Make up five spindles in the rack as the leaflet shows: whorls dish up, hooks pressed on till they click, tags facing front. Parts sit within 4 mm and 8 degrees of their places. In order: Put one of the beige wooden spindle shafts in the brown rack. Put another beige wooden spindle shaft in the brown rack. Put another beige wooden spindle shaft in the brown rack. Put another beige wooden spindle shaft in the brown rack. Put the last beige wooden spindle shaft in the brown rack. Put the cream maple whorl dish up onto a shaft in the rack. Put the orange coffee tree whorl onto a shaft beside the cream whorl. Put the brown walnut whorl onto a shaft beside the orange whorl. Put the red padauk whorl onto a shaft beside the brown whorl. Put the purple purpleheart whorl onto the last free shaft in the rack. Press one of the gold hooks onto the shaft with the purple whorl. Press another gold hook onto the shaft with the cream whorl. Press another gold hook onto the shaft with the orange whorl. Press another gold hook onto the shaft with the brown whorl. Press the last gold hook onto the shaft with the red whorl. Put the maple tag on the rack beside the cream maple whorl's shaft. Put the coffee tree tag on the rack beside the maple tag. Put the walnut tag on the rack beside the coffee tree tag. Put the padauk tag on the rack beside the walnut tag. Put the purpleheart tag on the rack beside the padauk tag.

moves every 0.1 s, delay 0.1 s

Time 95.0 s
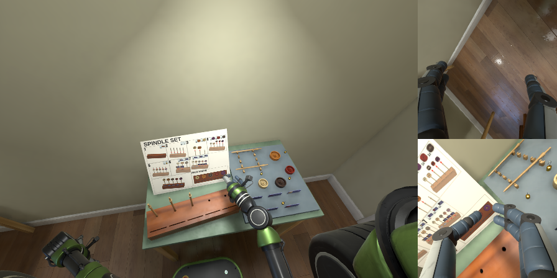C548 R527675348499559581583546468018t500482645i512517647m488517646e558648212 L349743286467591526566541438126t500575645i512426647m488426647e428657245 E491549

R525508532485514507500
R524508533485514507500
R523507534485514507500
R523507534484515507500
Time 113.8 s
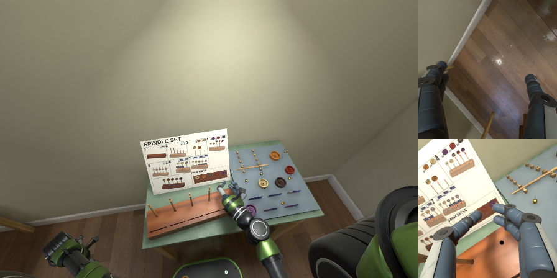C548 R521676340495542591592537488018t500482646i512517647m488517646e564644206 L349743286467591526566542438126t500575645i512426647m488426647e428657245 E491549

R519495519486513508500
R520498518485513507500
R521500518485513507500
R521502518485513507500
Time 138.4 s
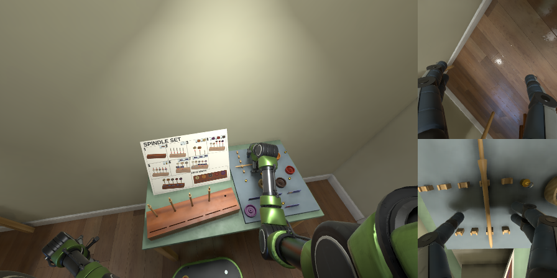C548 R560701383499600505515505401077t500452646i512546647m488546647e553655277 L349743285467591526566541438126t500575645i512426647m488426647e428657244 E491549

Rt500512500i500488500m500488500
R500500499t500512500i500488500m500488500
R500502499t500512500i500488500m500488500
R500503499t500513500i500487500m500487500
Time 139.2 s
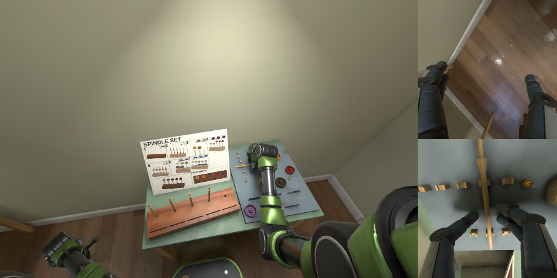C548 R560702383499600505515505401028t500477646i512522647m488522647e553655277 L349743285467591526566541438126t500575645i512426647m488426647e428657244 E491549

R500502499t500501500i500499500m500499500
Rt500502499i500499499m500498499
R501500499t500506498i500496499m500496499
Rt500500501i500501500m500500501
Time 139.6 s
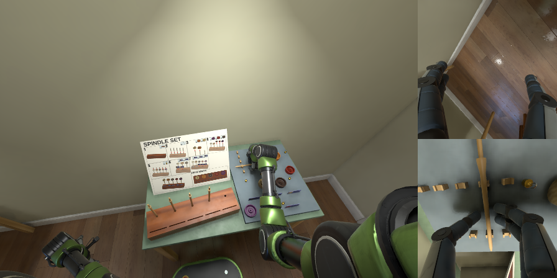C548 R560703383499600505515505401021t500481645i512519646m488519646e553655277 L349743285467591526566541438126t500575645i512426647m488426647e428657244 E491549

Rt500502500i500498500m500498500
Rt500498501i500501501m500501500
Rt500504500i500497501m500495500
R500499499i500496500
Rt500504500i500495500
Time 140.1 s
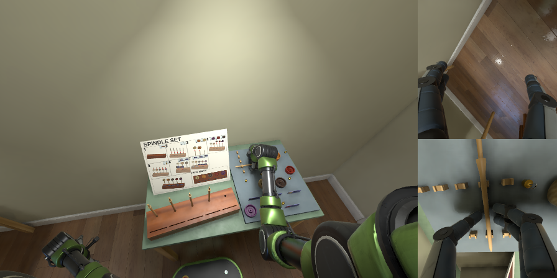C548 R560703383499600505515505401017t500483645i512517647m488517646e553655277 L349743285467591526566541438126t500575645i512426647m488426647e428657244 E491549

Rt500504500i500495500m500495500
Rt500504500i500495500m500495500
Rt500504500i500495500m500495500
Rt500499500i500495500m500498500
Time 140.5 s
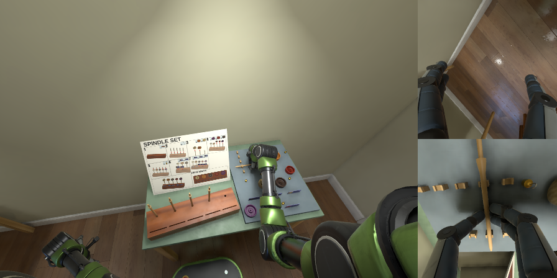C548 R560703383499600505515505401006t500488645i512512647m488511647e553655277 L349743285467591526566541438126t500575645i512426647m488426647e428657244 E491549

Rt500502499i500498499m500498499
Rt500507497i500496498m500495498
Rt500512495i500494497m500492497
Ri500493497m500492497
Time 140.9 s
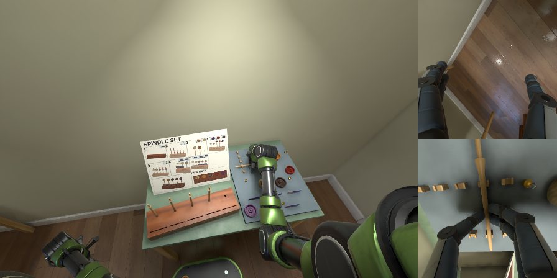C548 R560703383499600505515505401005t500488645i512510647m488510647e553655277 L349743285467591526566541438126t500575645i512426647m488426647e428657244 E491549

Ri500492497
hold
Rm500491496
hold
hold
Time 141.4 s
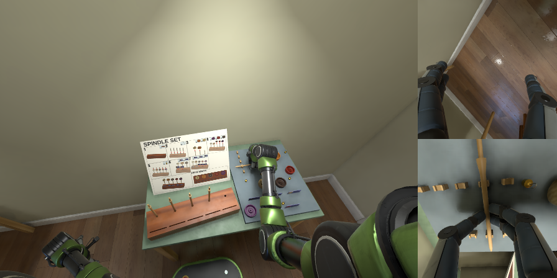C548 R560703383499600505515505401003t500490645i512510647m488510647e553655277 L349743285467591526566541438126t500575645i512426647m488426647e428657244 E491549

hold
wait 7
R500495499
R500490499
R500481497501499499500
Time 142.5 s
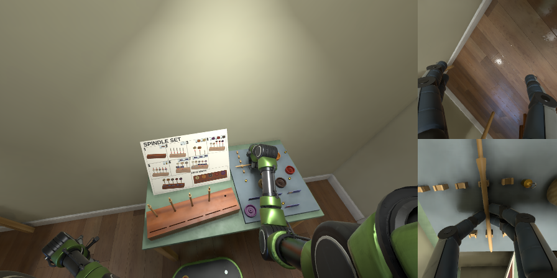C548 R560702383499600505515505401003t500490645i512510647m488510647e553655277 L349743285467591526566541438126t500575645i512426647m488426647e428657244 E491549

R501475493503498498500
R503471484507495495500
R504471475510492493500
R503472471512489491500
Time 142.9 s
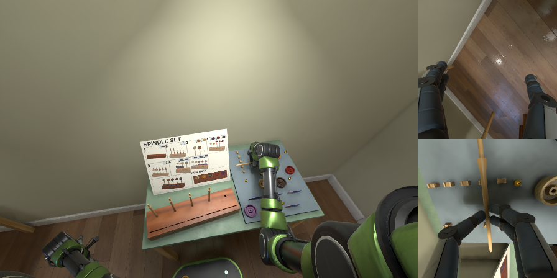C548 R561694380503599510519510402003t500490645i512510647m488510647e553656274 L349743285467591526566541438126t500575645i512426647m488426647e428657244 E491549

R500474470513488490500
R496478473514488490500
R492481476514488490500
R487485480514488490500
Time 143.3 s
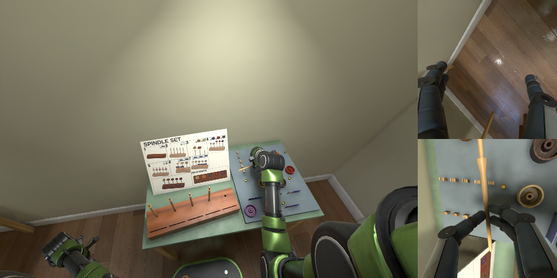C548 R560685371512596527534521408003t500490645i512510647m488510647e551658259 L349743286467591526566541438126t500575645i512426647m488426647e428657244 E491549

R483487483513488490500
R481488484513488490500
R481488485514488490500
R481489484514488490500
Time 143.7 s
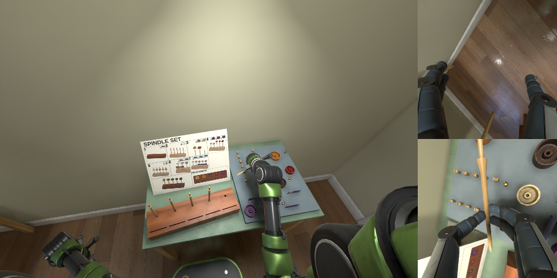C548 R554680366518588543549530418003t500490645i512510647m488510647e550658245 L349743286467591526566541438126t500575645i512426647m488426647e428657244 E491549

R481489484514488490500
R480490484514488490500
R480490484514488491500
R480490484514488491500
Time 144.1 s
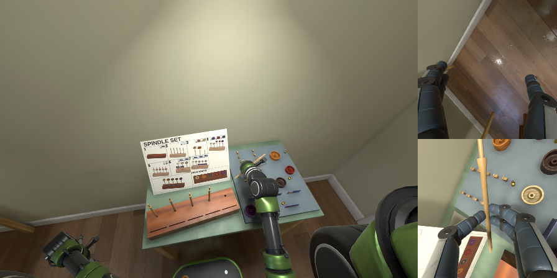C548 R547677361521577560564535432003t500490645i512510647m488509647e552656232 L349743286467591526566541438126t500575645i512426647m488426647e428657244 E491549

R481489483514488491500
R481489483514488490500i500491496m500492497
R482489484514488490500
R482489485514488490500
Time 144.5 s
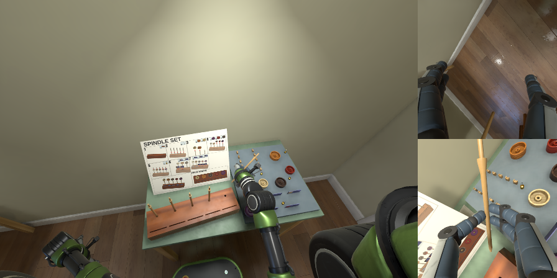C548 R541673356520564574577536448003t500490645i512510647m488510647e555653221 L349743286467591526566541438126t500575645i512426647m488426647e428657244 E491549

R483490485514488490500
R483491484514488490500
R484492484514488490500
R484493483514488490500
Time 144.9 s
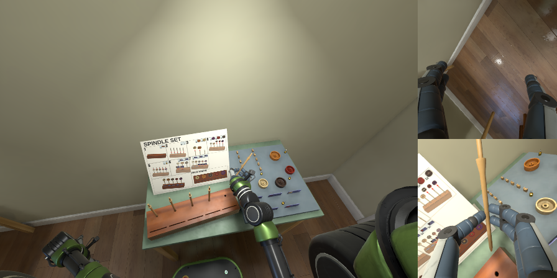C548 R534669351516549586588533465003t500490645i512510646m488510647e559649214 L349743286467591526566541438126t500575645i512426647m488426647e428657245 E491549

R484494483514487490500
R485496483514487490500
R486498483514488490500
R487499483514488490500
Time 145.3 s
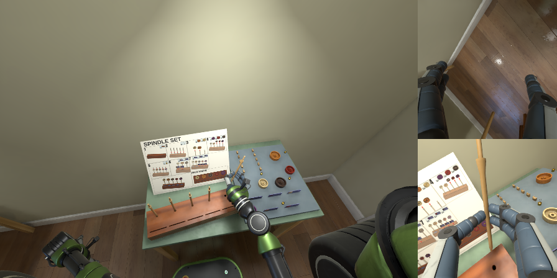C548 R528667346507533594595526484003t500490645i512509646m488510647e562646208 L349743286467591526566541438126t500575645i512426647m488426647e428657245 E491549

R488500482514488490500
R489501482514488490500
R490502482515488490500
R490501482515488490500
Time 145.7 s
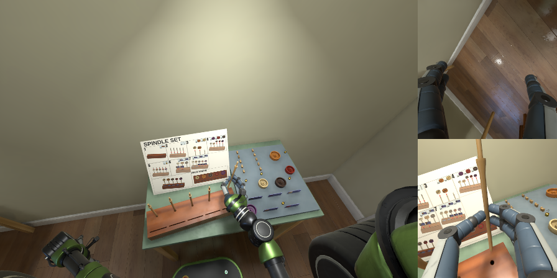C548 R524667340497517598599516500003t500490645i512509646m488510647e563643203 L349743286467591526566541438126t500575645i512426647m488426647e428657245 E491549

R490501482514488490500
R491504484512490491500
R493507487509492493500
R496510492506495496500
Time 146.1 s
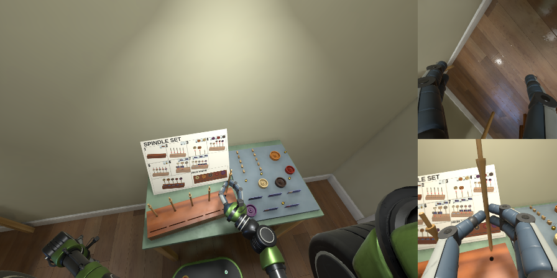C548 R520668334485503599599503515003t500490645i512509646m488510647e560641201 L349743286467591526566541438126t500575645i512426647m488426647e428657245 E491549

R498510496
R500508499
hold
hold
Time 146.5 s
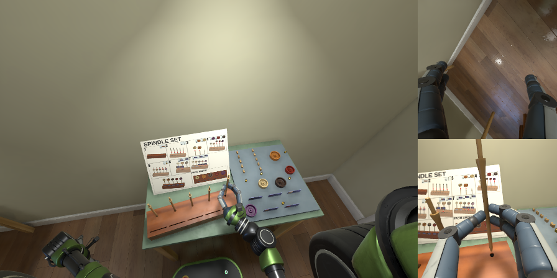C548 R519671333482499598598500518003t500490645i512509646m488510647e559642201 L349743286467591526566541438126t500575645i512426647m488426647e428657245 E491549

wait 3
R501501500
R501502500
R501504501
R501506500
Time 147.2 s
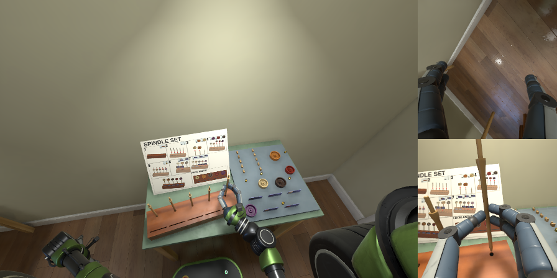C548 R519671333482500598598500518003t500490645i512509646m488510647e558642201 L349743286467591526566541438126t500575645i512426647m488426647e428657245 E491549

R500507500
R500507500
R500506500
R501506500
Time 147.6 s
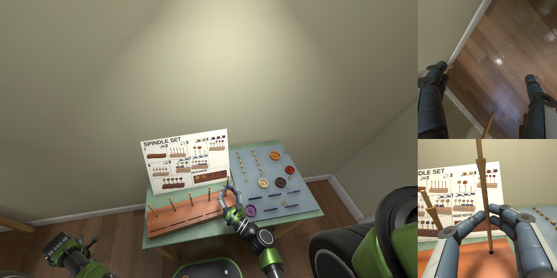C548 R519673333482499598598500518003t500490645i512509646m488510647e558643202 L349743286467591526566541438126t500575645i512426647m488426647e428657245 E491549

R501505500
R501506500
R501506499
R501506499
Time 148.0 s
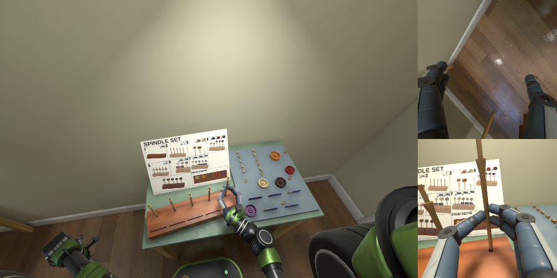C548 R519675333482499598598500518003t500490645i512509646m488510647e558643203 L349743286467591526566541438126t500575645i512426647m488426647e428657245 E491549

R501506499t500509497m500491496
R501506500
R501507500
R501507500
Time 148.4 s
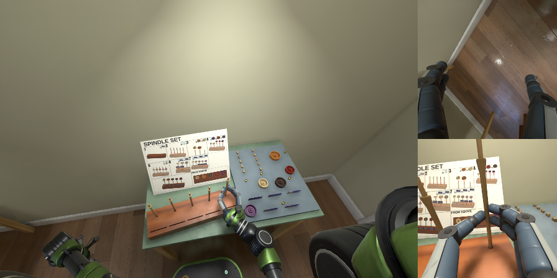C548 R519678333482499598598500518003t500489645i512509646m488509646e558644203 L349743286467591526566541438126t500575645i512426647m488426647e428657245 E491549

R501507500
R501507499
R501507499
R500507499
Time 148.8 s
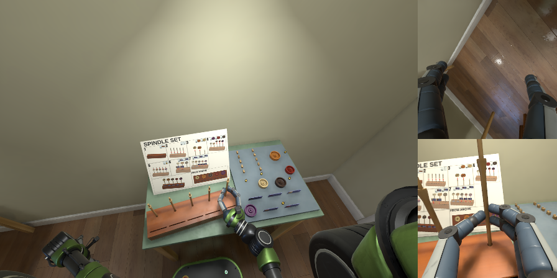C548 R519680333482499598598500518003t500489645i512509646m488509646e557644204 L349743286467591526566541438126t500575645i512426647m488426647e428657245 E491549

R500507500
R500507500
R501507500
R501506499
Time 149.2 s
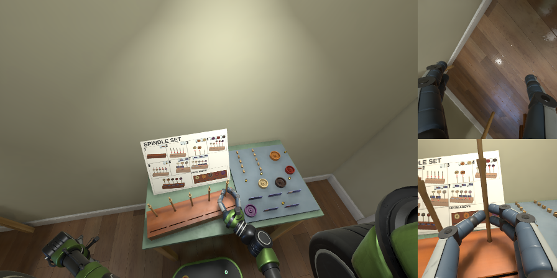C548 R519683333482500598598500518003t500489645i512509646m488509646e558645205 L349743286467591526566541438126t500575645i512426647m488426647e428657245 E491549

R501506499
R500505499
R500505499
R500504499
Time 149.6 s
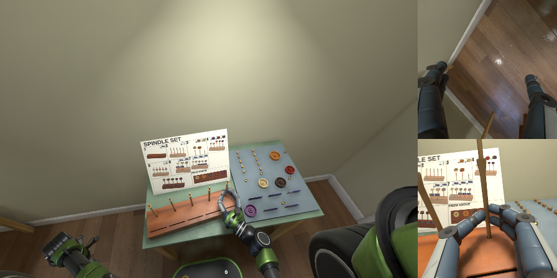C548 R519685333482499598598500518003t500489645i512509646m488509646e557645206 L349743286467591526566541438126t500575645i512426647m488426647e428657245 E491549

R501504500
R501503500
R501503500
R501503500
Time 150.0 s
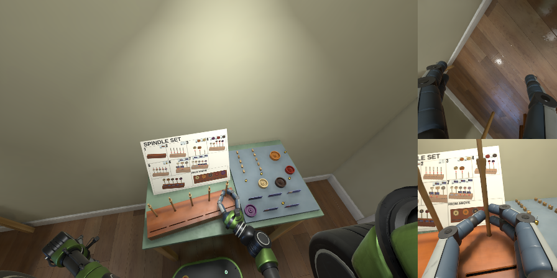C548 R519686333482499598598500518003t500489645i512509646m488509646e557645207 L349743286467591526566541438126t500575645i512426647m488426647e428657245 E491549

R501503500
R501500500
hold
hold
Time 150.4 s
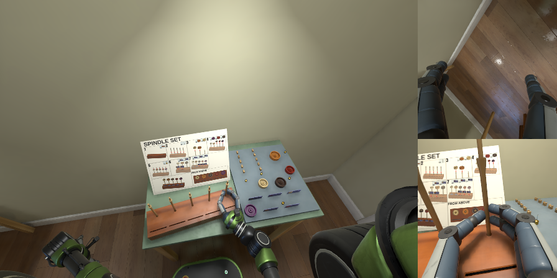C548 R519687333482499598598500518003t500489645i512509646m488509646e557646207 L349743286467591526566542438126t500575645i512426647m488426647e428657245 E491549

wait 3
Rt500507497i500494497m500495498
Rt500502499i500498499m500498499
Rt500499500i500501500m500501500
Rt500498500i500502500m500502500
Rt500497500i500503500m500503500
Rt500496500i500504500m500505500
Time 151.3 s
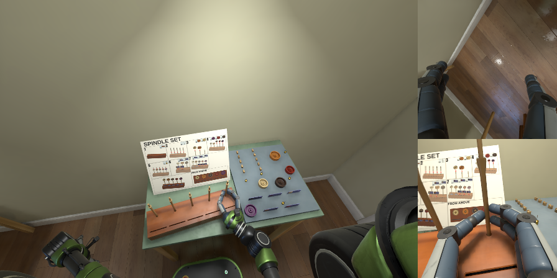C548 R519687333482500598598500518006t500487646i512511647m488511647e557646207 L349743286467591526566541438126t500575645i512426647m488426647e428657245 E491549

Rt500495500i500505500m500505500
Rm500504500
Ri500503500
hold
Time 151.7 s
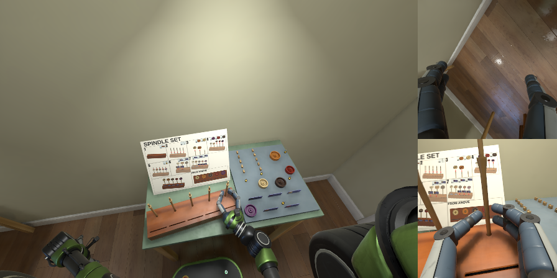C548 R519687333482500598598500518016t500483646i512516646m488516647e557646207 L349743286467591526566541438126t500575645i512426647m488426647e428657245 E491549

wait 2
R501499498
R502499495
R502498490
R504498483
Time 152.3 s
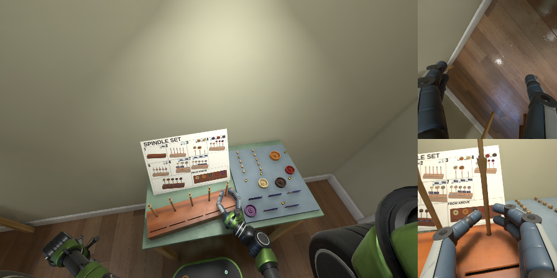C548 R519686333482500598598500518018t500482646i512517647m488517647e557645206 L349743286467591526566541438126t500575645i512426647m488426647e428657245 E491549

R504497479
R504497480
R503497484
hold
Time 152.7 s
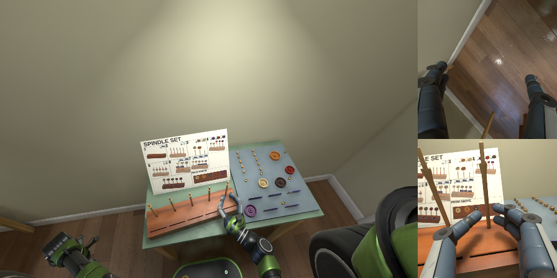C548 R520686327482500598598500518018t500482646i512517647m488517647e558642201 L349743286467591526566541438126t500575645i512426647m488426647e428657245 E491549

hold
R501500499
hold
hold
R501499500
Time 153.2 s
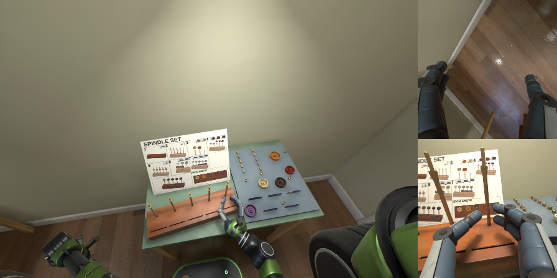C548 R521685324482500598598500518018t500482646i512517647m488517647e558641200 L349743286467591526566541438126t500575645i512426647m488426647e428657245 E491549

R501494500e498494500 L501494500e500494500
R501486500e498486500 L501485500e500486500
R501476499e499477499 L500475500e501478500
R501470499e500473498 L500469499e501475499
R500468500e500472498 L500468499e501474499
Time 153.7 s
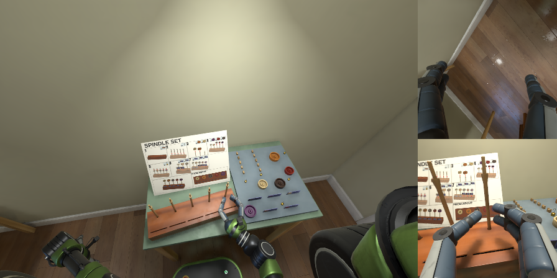C549 R521686321481500598598500519018t500482646i512517647m488517647e559642196 L350744280467591525567542439126t500575645i512426647m488426647e430658239 E491549

R500471500e500473499 L501471499e501474500
R500479500e499475502 L501478500e498473501
hold
R501496500
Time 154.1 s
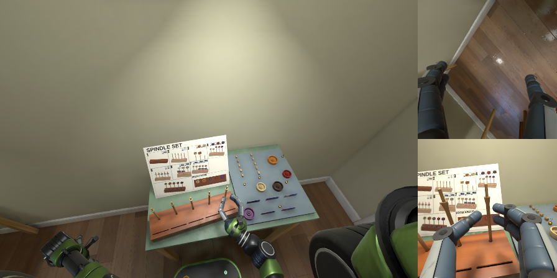C549 R520684323480500598598500520018t500482646i512517647m488517647e559641198 L349742281467591525567541439126t500575645i512426647m488426647e429657241 E491549

hold
hold
hold
R501500499499500500500t500499500m500501500
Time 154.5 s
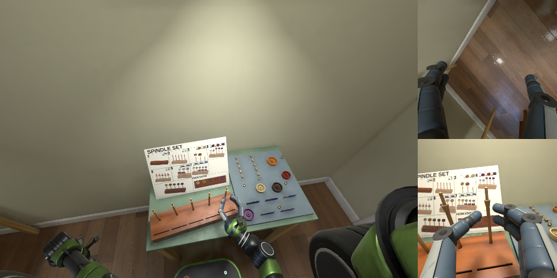C549 R524687320481500598598500519018t500482646i512517647m488517647e562643196 L353745279467591525567541439126t500575645i512426647m488426647e433659239 E491549

R502500499498500500500t500491500i500509500m500509500
R504500500497501500500t500483500i500517500m500518500
R507501502494503499500t500480500i500521500m500521500
R510502503491505498500
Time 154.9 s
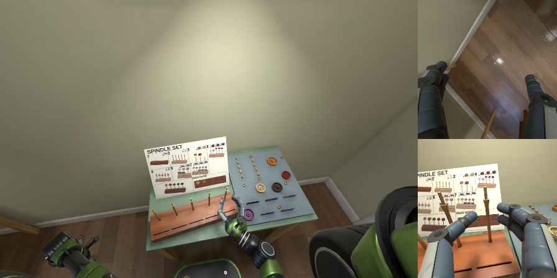C549 R525687320481502598598500519040t500470646i512528647m488528647e562643195 L353745279467591525567542439126t500575645i512426647m488426647e433659239 E491549

R514503503488507497500
R516504503486508496500
R517504504486508496500
R517504504485508496500
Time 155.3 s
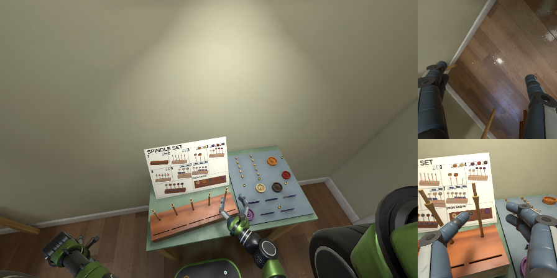C549 R529689321489517598599499511062t500460646i512539647m488539647e561641193 L353745279467591525567542439126t500575645i512426647m488426647e433659239 E491549

R517504504485508496500
R517503505485509496500
R517503505485509496500
R518503505485509496500
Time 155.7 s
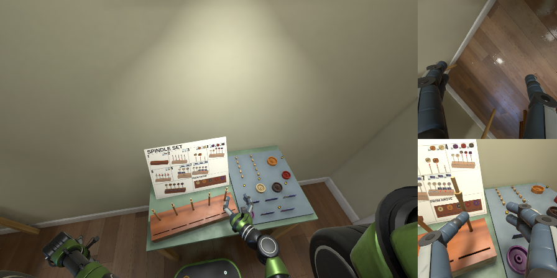C549 R535691323500534594600495502062t500460646i512539647m488539647e560640191 L353745279467591525567541439126t500575645i512426647m488426647e433659239 E491549

R518504505485509496500
R518504506485509497500
R517505508486510498500
R517506509486511499500
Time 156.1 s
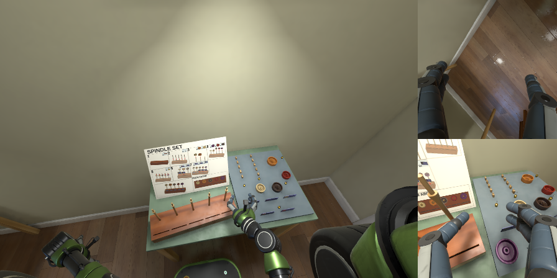C549 R541693325511549586599490493062t500460646i512539647m488539647e560641192 L353745279467591525567542439126t500575645i512426647m488426647e433659239 E491549

R517507511486512500500
R517507512486512500500
R518506513487512500500
R518505513487512500500
